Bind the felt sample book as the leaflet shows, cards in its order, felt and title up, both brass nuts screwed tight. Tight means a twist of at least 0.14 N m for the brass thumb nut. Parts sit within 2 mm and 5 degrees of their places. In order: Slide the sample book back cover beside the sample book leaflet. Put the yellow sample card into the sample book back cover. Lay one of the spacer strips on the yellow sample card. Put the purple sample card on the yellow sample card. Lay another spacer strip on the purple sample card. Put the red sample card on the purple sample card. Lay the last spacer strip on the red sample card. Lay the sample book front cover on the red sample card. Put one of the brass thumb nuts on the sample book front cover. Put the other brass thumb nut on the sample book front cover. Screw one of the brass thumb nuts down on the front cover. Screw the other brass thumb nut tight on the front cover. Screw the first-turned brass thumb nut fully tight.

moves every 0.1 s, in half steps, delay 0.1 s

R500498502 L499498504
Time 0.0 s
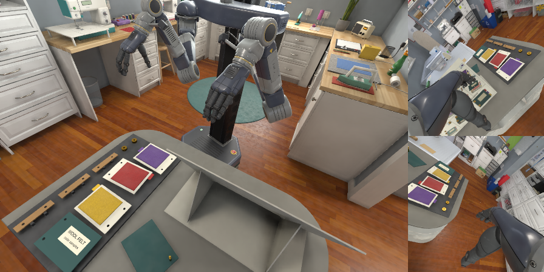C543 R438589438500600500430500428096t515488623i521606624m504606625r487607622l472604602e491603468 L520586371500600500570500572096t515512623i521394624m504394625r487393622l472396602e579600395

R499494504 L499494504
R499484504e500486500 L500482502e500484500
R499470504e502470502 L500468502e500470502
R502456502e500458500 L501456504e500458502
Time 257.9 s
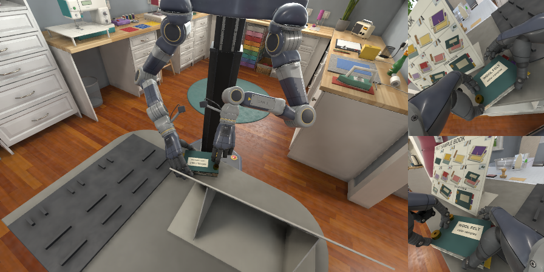C543 R500646364569572490492493401096t513485621i521616618m502593625r488617616l472614595e437614468 L525641369500600500521500598034t515478624i523429625m507429625r490460566l479461560e607610398

Le487530536
Le483534546
Le484530544
hold
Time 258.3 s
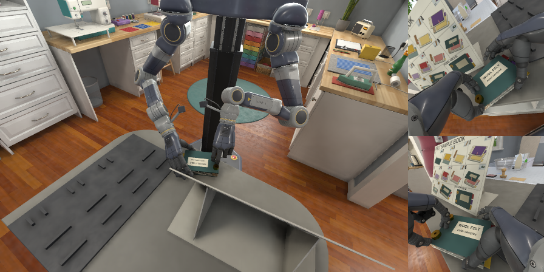C543 R500646364569572490492493401096t513485621i521616618m502593625r488617616l472614595e437614468 L525641370500600501522500598034t515478624i523429625m507429625r490460566l479461560e604616407

hold
Lt500499500i500502500m500501500
L501500504t500491500i500510500m500510500
Lt500489500i500512500m500512500
L502500502500506500500t500489500i500508500m500510500
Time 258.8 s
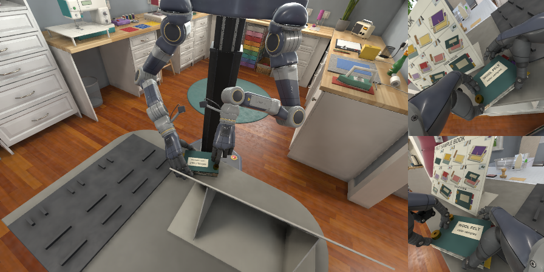C543 R500646364569572490492493401096t513485621i521616618m502593625r488617616l472614595e437614468 L525641370500600500522500598029t515475624i524431626m507431625r490460566l479461560e604617408

L500500500500542500500t501498499i500500499m500498499r500500499
L500500500500582500500t501495498i500499499m500497499r500500497l500500498
L502500502500598500500t501491496i499502498m499500498l501500497
L502500502500602500500r500500497e580418452
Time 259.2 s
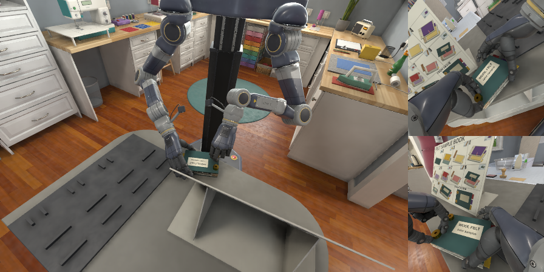C543 R500646364569572490492493401096t513486621i521616618m502593625r488617616l472614595e437614468 L524642370501600501558499581017t516470624i524438625m507437624r490460564l478461558e616610405

L502500502500600502500t500490498i499505499m500505499r500500497l501499497e562406439
L502498502502596502500t499491498r500500497e538410438
L500498502502592502500r500500497l500500498
L498498500500590502500m500505498r500500497l500500498
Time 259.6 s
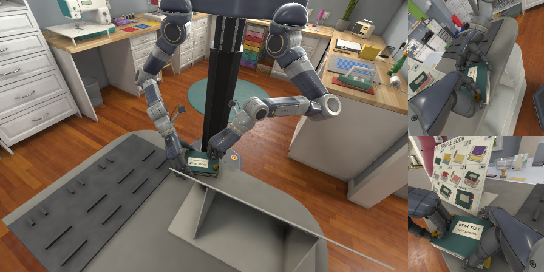C543 R500646364569572490492493401096t513486621i521616618m502593625r488617616l472614595e437614468 L525642370501600500598499522014t517467623i523439625m506438625r490460561l479460555e625591392

L498498500500592502500i500504499l500500498
L498498502502596502500
L498498502502600502500t498491497r500499498l500499498
L497498504500602502500
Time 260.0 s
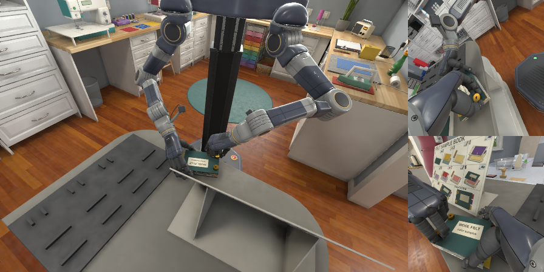C543 R500646364569572490492493401096t513486621i521616618m502593625r488617616l472614595e437614468 L525642370501600500589499455014t517468624i523440624m506438624r490460558l479460553e615586382

L497498504500602500500e412474447
L497498504500602500500t498490497m500504499r500499499l500499499e404468449
L497498504502604500500e400468461
L499498506502604500500e400468469
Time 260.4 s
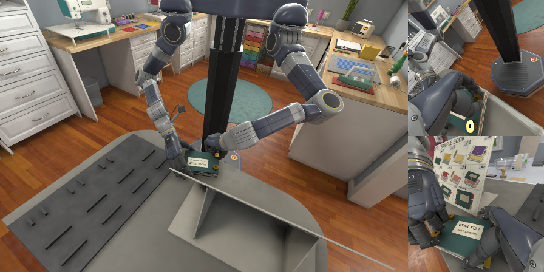C543 R500646364569572490492493401096t513486621i521616618m502593625r488617616l472614595e437614468 L525642370500600500534500406013t517468623i523440624m506438624r490459557l478459551e597580372

L499498506500602500500r499498499e404470478
L499498504498602500500e411472485
L502498502500604500500e418472493
L502498502500602498500e426458492
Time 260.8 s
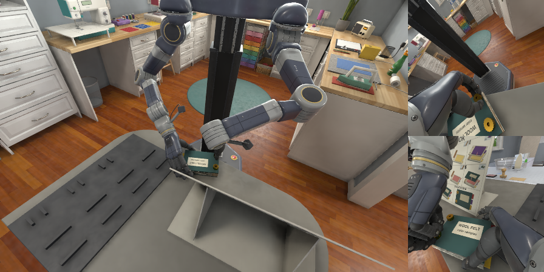C543 R500646364569572490492493401096t513485621i521616618m502593625r488617616l472614595e437614468 L525642370499600500468500405013t517468623i523440624m506438625r490457556l478458551e583575369

L502498502498570498500e450460495
Lt497492498i500501500e478480498
L502498502500506500500t497494499m500503499
hold
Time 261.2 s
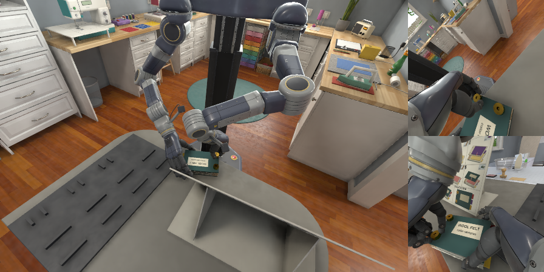C543 R500646364569572490493493401096t513485621i521616618m502593625r488617616l472614595e437614468 L525642371500600500427500432014t516468624i523440625m506438625r490457556l478458551e573569368

Li500501500
Lt499495499m500503499
Lt499498500i500501500m500501500
L502496502500496500500t500501500i500499500m500499500
L502496502500464500500t500502500i500498500m500498500
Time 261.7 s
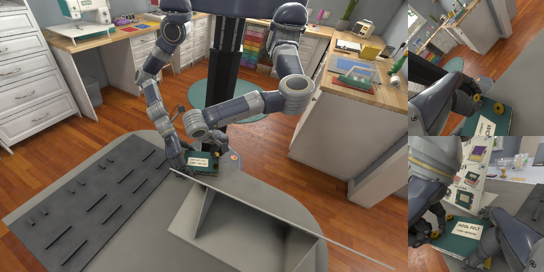C543 R500646364569572490492493401096t513485621i521616618m502593625r488617616l472614595e437614468 L525641371500600500426500432015t516469624i524440625m506438625r490457556l478458551e573569368

L500498502500424500500t500503500i500496500m500497500e545518500
L502500502500400500500t500504500i500496500m500496500e567522500
L502500500500396500500t500506500i500492500m500494500r500502504l500501503e582526505
L502498500500396502500t499506500i500493500m500495500r500501504e591528513
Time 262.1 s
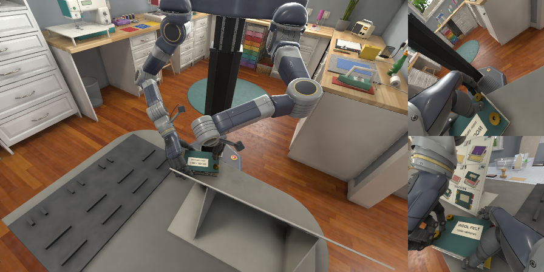C543 R500646364569572490492493401096t513485621i521616618m502593625r488617616l472614595e437615468 L524641371501600500466500406021t516472624i524436625m506434625r490457556l478458551e581572368

L502500502500396502500m500496500r500502507l501502506e598526522
L502500502500394500500r500500504e600524529
L500500502500394500500i500499500r500500503l500500503e599524537
L500500500500396502500r500500502l500500502e596518542
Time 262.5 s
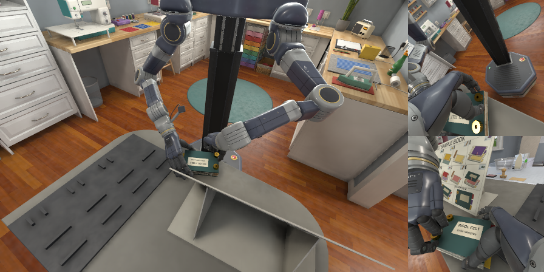C543 R500646364569572490492493401096t513485621i521616618m502593625r488617616l472614595e437615468 L524641370501600500551499414033t515478624i524430625m506429625r490459563l479461557e607578374

L502500500500396502500r500500502l500500502e587510545
L502498500500402500500e574502540
L502498500500410500500r500500501e555494533
L502498502500418500500r500501501
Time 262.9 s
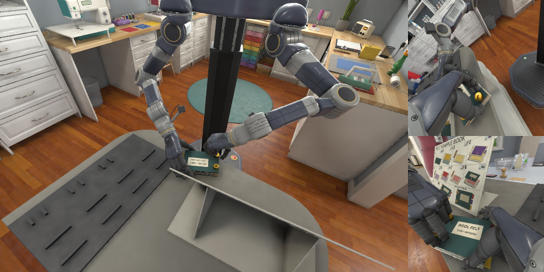C543 R500646364569572490492493401096t513485621i521616618m502593625r488617616l472614595e437615468 L524641370501600500594499465034t515478624i524429625m506429625r490459565l478461559e620579381

L499500504500422502500e528524534
L499500504500422500500r500501501e515558541
L500498502500420500500e500574545
L500498498498414500500
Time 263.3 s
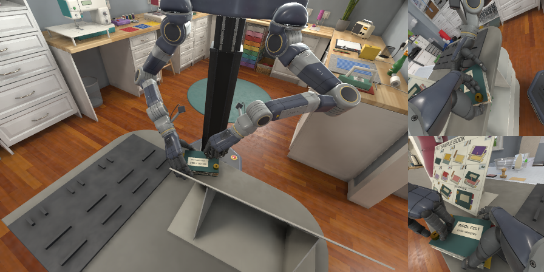C543 R500646364569572490492493401096t513485621i521616618m502593625r488617616l472614595e437614468 L524641371500600501595500531034t515478624i524429625m506429625r490460566l478461559e626588391

L500500498498404500500
L500500498500396498500
L502500498500394498500e407584527
L504502501498410498500e414558514
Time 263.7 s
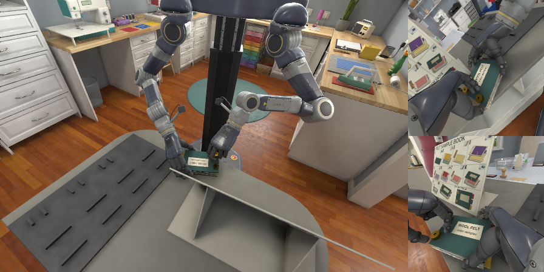C543 R500646364569572490492493401096t513485621i521616618m502593625r488617616l472614595e437614468 L524641370499600501551500586034t515478624i524429625m506429625r490460566l478461559e613608400

L504502503498450498500
L504502503
hold
L504502503500500498500
